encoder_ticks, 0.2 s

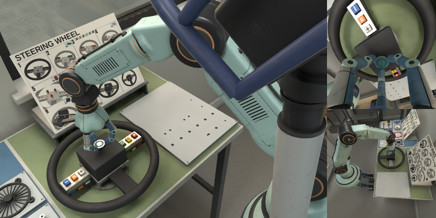R joints -21 27 88 -4 57 88, 488 194 136, -1 0 -100, 43 -91 0, 31, tips 0 -23 146, 21 12 146, -21 12 146. Torso joints 255. Base. Camera -84 494 823, 51 -53 -68, -75 -66 -5
1804,2356,3055,2002,2693,3053,31,0,-23,146,21,12,146,-21,12,146,255,0,0,2048

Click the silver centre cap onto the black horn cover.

1803,2358,3056,2002,2687,3053,16,0,-18,144,13,9,143,-13,8,143,255,0,0,2048
